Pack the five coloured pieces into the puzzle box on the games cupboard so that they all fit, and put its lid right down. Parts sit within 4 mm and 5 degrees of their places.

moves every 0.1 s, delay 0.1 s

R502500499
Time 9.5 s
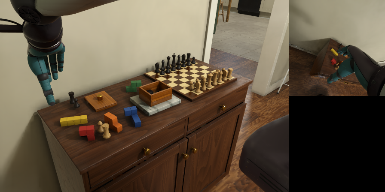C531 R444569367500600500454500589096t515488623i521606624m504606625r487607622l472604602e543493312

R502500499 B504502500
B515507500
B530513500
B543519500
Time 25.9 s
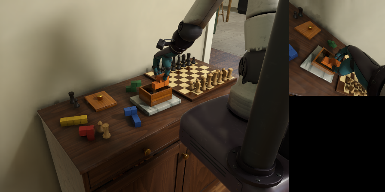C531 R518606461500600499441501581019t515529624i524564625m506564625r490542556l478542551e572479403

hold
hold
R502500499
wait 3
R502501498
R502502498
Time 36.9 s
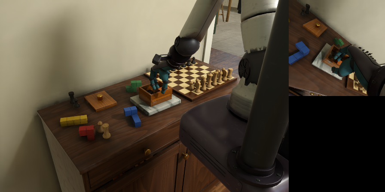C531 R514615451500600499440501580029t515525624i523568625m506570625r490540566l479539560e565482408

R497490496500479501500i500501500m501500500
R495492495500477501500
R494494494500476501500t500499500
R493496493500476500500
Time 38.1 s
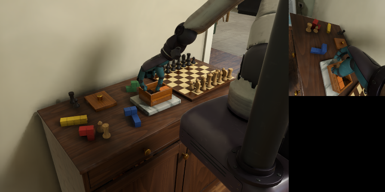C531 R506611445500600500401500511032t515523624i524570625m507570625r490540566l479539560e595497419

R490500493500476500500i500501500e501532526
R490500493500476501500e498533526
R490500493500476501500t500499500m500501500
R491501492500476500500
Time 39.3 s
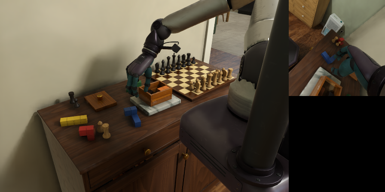C531 R496611439500600501427500431035t515522624i524572625m507572625r490540566l479539560e593519436

R491501493500476500500
R491501493500476500500
R490501492500476500500t500499500i500501500m500501500
R490502492500476500500
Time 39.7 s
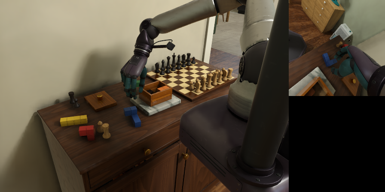C531 R492612437500600500450500414035t515522624i524572625m507572625r490540566l479539560e585524440

R491503492500476500500
R492505493500476500500
R493506493500476500500
R494508494500476500500
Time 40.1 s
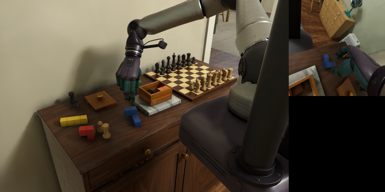C531 R489613434499600500476500403037t515521624i524573625m507573625r490540566l479539560e576528443

R496510496501476500500t500499500e466523507
R497511497501476500500
R499512498501476500500i500501500m500501500
R500512498500476500500
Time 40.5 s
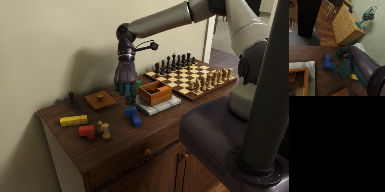C531 R487616433499600501505501400038t515520624i524573625m507573625r490540566l479539560e567532445

R501512498500477500500
R501511499500483500500
R501508500500490500500
R501506500
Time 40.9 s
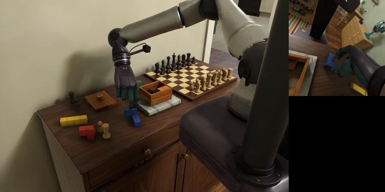C531 R487620433499600500529500404039t515520624i524574625m507574625r490540566l479539560e560535445

R501504500
hold
hold
hold
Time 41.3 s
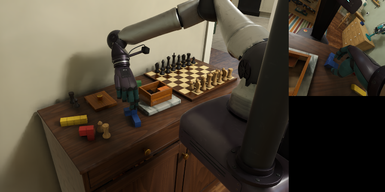C531 R487621433499600500531500405039t515520624i524574625m507574625r490540566l479539560e558537445

R501501499
R501502499m500499500
R502504499
R502506499501500500500t500501500
R502508499i500499500
R502509498i500499500m500499500
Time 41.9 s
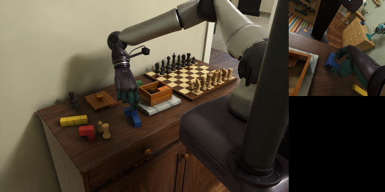C531 R487623433499600500531501405038t515521624i524574625m507573625r490540566l479539560e558537445

R502509498t501505499i500498500m500497499r500500499l500501499
R502509498t501500500i500501500m500499500r500501500l500501500
R501508499500500500500t500504500i500498500m500498500r500500499l500500499
R501507499t500499500i500499500m500501500r500500501l500500501
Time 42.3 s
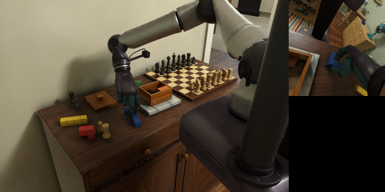C531 R487626433500600501531501405034t515523624i524573625m507571625r490540566l479539559e558538445

R501505498t500499500
hold
R501502498
hold
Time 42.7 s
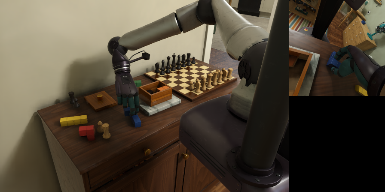C531 R487627433500600501531501405034t515522624i524572625m507572625r490540566l479539560e557539446

hold
hold
Rt500504500i500496500m500496500
hold
Ri500495500m500496500
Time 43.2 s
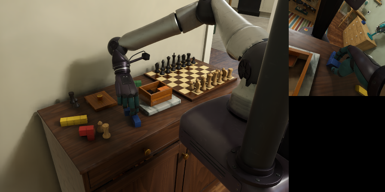C531 R487627433500600501531501405030t515524624i524570625m507570625r490540566l479539560e557539446

Rt500503500i500495500m500496500
Rt500503500i500495500m500496500
Rt500503500i500495500m500496500
Rt500499500i500499500m500495500
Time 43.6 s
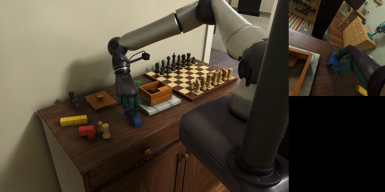C531 R487627433500600501531501405022t515527624i524564625m507565625r490540566l479539560e557539446

Rm500495500
Rt500503499i500498499m500500499r500500499l500500499
Rt500510498i499496499m499500499r500500498l500500498
Rt501513498i499495499m499498499r500500497l501500497
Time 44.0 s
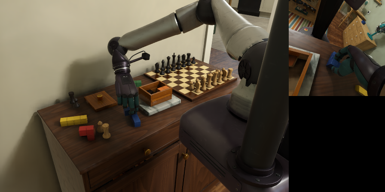C531 R487627433500600501531501405021t515527624i524563625m507563625r490540566l479539560e557539446

Rt501510498r500500497
Ri499494498m500495498r500500497l501501497
Rr500500497
Rr500500497l500500498
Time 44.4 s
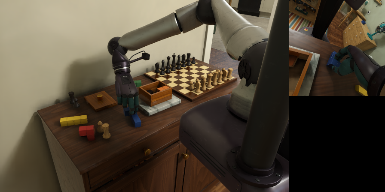C531 R487627433500600501531501405019t515529624i523563625m506563625r490540562l479540556e557539446

Rm500496499r500500497l500500498
hold
Rr500501497l500501498
Rt501511497i500494498m500495498l500501498
R501499499t501513496i499493498
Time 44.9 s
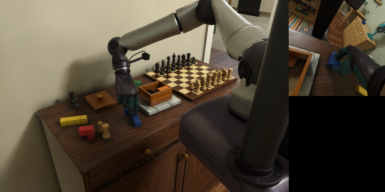C531 R487627433500600501531501405019t515528624i523563625m506563625r490541558l479541553e557539446

R501498499t501514496i499492498m500494497r499501499l500501499
R501495499l500501499
R501493499r500501499
R501491499
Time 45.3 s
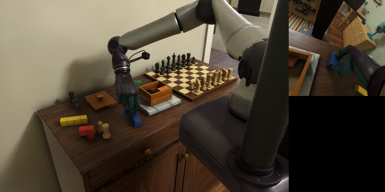C531 R487626433500600501531501405019t515529624i524562625m507563625r490542557l478542551e557539445

R501489498500501500500
R501488499500507500500t502513497m499494498r499501499e501504501
R501487499500515500500
R502487500500521500500
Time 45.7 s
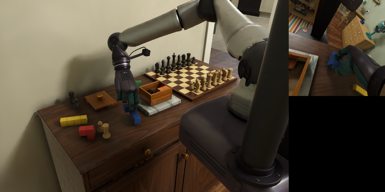C531 R487623433500600501527501404019t515529624i524562625m506563625r490542556l478542551e558537445

R502487499500523500500
R502487499500523500500
R501488499500523500500
R502488499500523501500
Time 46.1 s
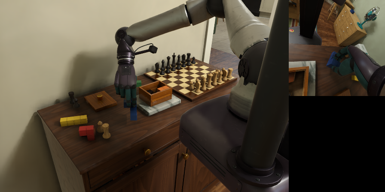C531 R488618433501600501501501400019t515529624i524562625m506563625r490543556l478542551e565534445

R501488499500523501500
R501487499500523501500
R501487499500523500500e514497498
R501487499500523500500
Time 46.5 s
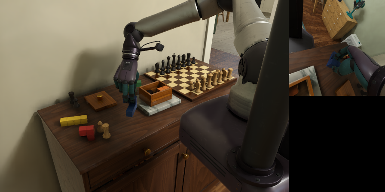C531 R488614433500600501473501404019t515529624i524562625m506563625r489543556l478542551e573529444

R502487500500523500500
R503487501500523501500
R504488501500523501500
R505489503500523501500
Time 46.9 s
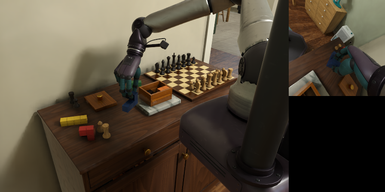C531 R488610433501600501448501414019t515529624i524562625m506563625r490543556l478542551e580524441

R506489504500523500500
R507490506500523500500
R508492507500523500500
R509495507500523501500
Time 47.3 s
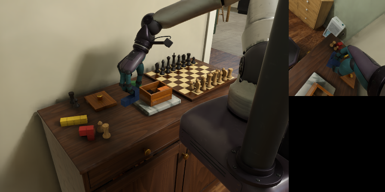C531 R490606435501600500427501432019t515529624i524562625m506563625r490543556l478542551e587517437

R510497508500523501500
R511498507500523501500
R510499507500523501500
R510500507500523500500
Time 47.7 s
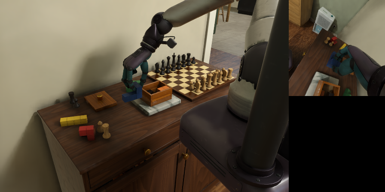C531 R493605438500600500411500454019t515529624i524562625m506563625r490543556l478542551e592511432

R510500508500523500500
R510501508500523500500
R509500508501523500500
R509501507501523500500
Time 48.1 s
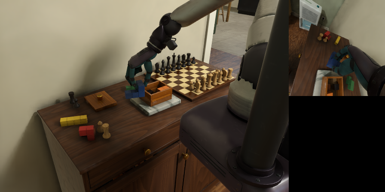C531 R496605441501600500402500480019t515529624i524562625m506563625r490543556l478542551e594504426

R509500508501523500500
R510501508500523501500
R510501508500523501500
R511501508500523500500
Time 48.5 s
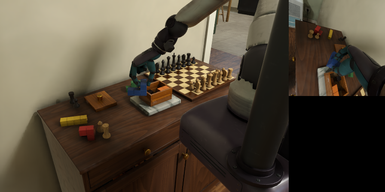C531 R499605444500600500400500507019t515529624i524562625m506563625r490543556l478542551e592496420

R510501508500523500500
R510501507500523500500
R510501508500523500500
R510501508500523500500
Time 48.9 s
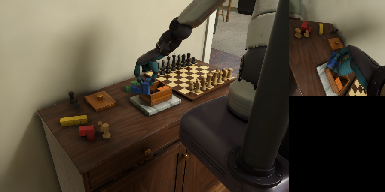C531 R502606447500600499406500534019t515529624i524562625m506563625r490543556l478542551e586489413

R510501508501523500500
R510501507501523500500
R510500508501523500500
R511500508500523500500
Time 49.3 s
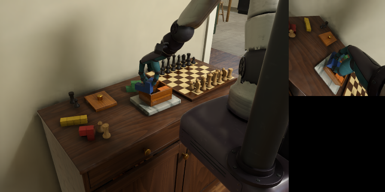C531 R505606450500600500419500558019t515529624i524562625m506563625r489543556l478542551e576482407

R511500508500522500500
R510500507500520500500
R509499506501516500500
R507499504501512500500
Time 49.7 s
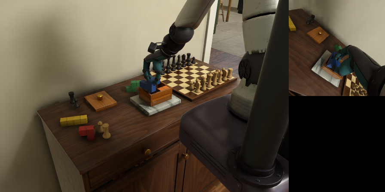C531 R508606453500600499436500577019t515529624i524562625m506563625r490543556l478542551e564478400

R505500502501508500500
hold
hold
hold
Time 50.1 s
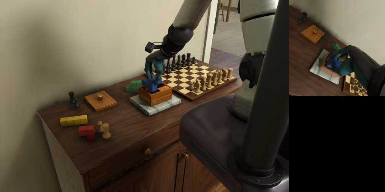C531 R509606454500600500443500582019t515529624i524562625m506563625r489543556l478542551e559477397

hold
R501500500499501500500
R500501500497502501500t502514496m500495498
R499502500
R500503500
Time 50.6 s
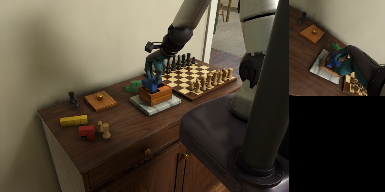C531 R509606454500600499444501583019t515529624i524562625m506563625r489543556l478542551e558477397

R501503499
R501503499
R502503498
R501503499
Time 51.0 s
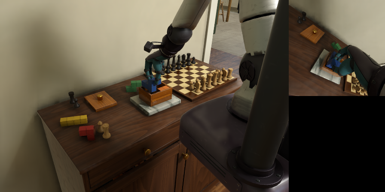C531 R509607454499600498445502583019t515529624i524562625m507563625r489543556l478542551e558478398

R501503499
R501503500
hold
R502502499
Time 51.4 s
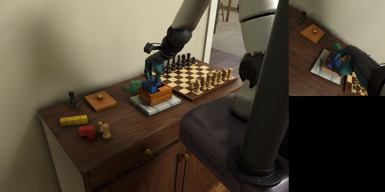C531 R509608454499600497445502583019t515529624i524562625m507563625r489543556l478542551e558478399

R501502499
hold
R500502499
R501502499
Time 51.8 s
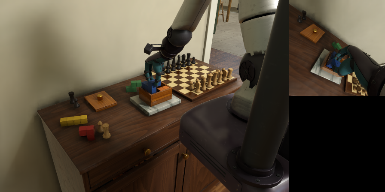C531 R509609454499600498445502583019t515529624i524562625m507563625r489543556l478542551e558479399

R501502499
R501503499
R502503499
R502503499
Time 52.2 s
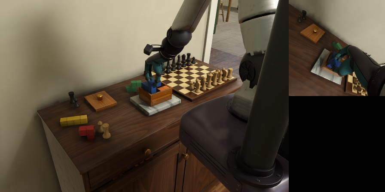C531 R509609454499600497445502583019t515529624i524562625m507563625r490543556l478542551e557479400

R502503499
R501504499
R501505499
R502505499
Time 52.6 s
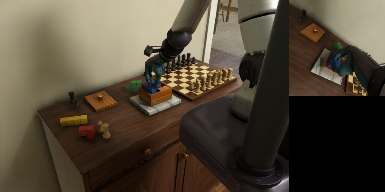C531 R509611454499600498445502583019t515529624i524562625m507563625r489543556l478542551e557479401

R502505499
R502504499
R501503499
hold
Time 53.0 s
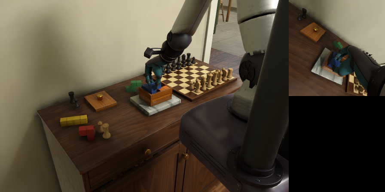C531 R509612454499600497445502583019t515529624i524562625m507563625r489543556l478542551e557480403

hold
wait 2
R501501499500501501500
R500502498
hold
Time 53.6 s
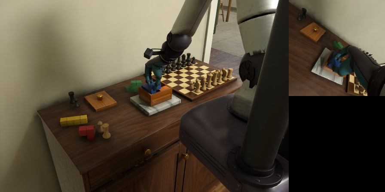C531 R509613454499600498445501584019t515529624i524562625m507563625r490543556l478542551e557481403

R500502498
R500502498
R500503498
R500503499
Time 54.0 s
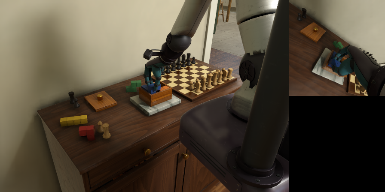C531 R508613453498600497446501584019t515529624i524562625m507563625r489543556l478542551e556481404

hold
R501502500i499491497m500496499
R501502499
R501502499
